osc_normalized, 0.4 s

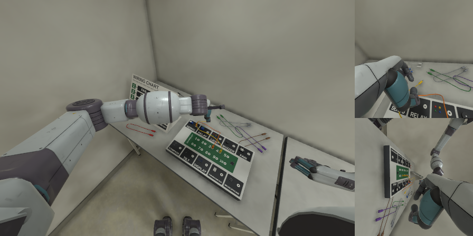R 327 -549 202, 82 0 -58, 7 99 10, 5, tips 24 40 133, 26 77 136, 9 54 93. L 608 -193 172, -3 -34 -94, -100 7 1, 9, tips 24 -37 133, 26 -80 135, 8 -54 93. Base. Head 0 51. Camera 134 0 740, 63 0 -78, 0 -100 0

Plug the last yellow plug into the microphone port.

[0.000, 0.000, 0.000, 0.000, 0.000, 0.000, 0.91, 0.000, 0.000, 0.000, 0.000, 0.000, 0.000, 0.000, 0.000, 0.000, 0.140, -0.045, -0.066, -0.079, 0.067, 0.264, 0.84, 0.000, 0.000, 0.000, 0.000, 0.000, 0.000, 0.000, 0.000, 0.000, 0.000, 0.000, 0.000, 0.000, 0.000]
